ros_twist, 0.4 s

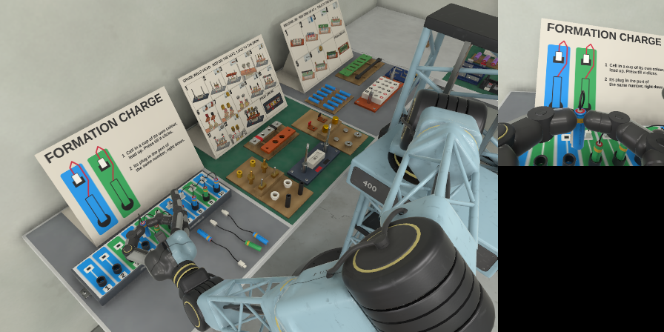R 590 -396 162, -4 -100 -9, -100 4 8, 6, tips 0 -17 158, 30 101 174, 0 13 160, -30 100 173. Base. Camera 779 184 915, -48 -52 -70, -74 67 1

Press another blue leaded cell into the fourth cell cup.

twist: {linear: {x: -0.002, y: -0.054, z: -0.053}, angular: {x: -0.21, y: -0.15, z: -0.31}}
gripper: {position: 0.000}
thumb: {thumb_x: 0.000, thumb_y: 0.000, thumb_z: 0.000}
index: {index_x: 0.000, index_y: 0.000, index_z: 0.000}
middle: {middle_x: 0.000, middle_y: 0.000, middle_z: 0.000}
ring: {ring_x: 0.000, ring_y: 0.000, ring_z: 0.000}
cmd_vel: {linear: {x: 0.000, y: 0.000}, angular: {z: 0.000}}
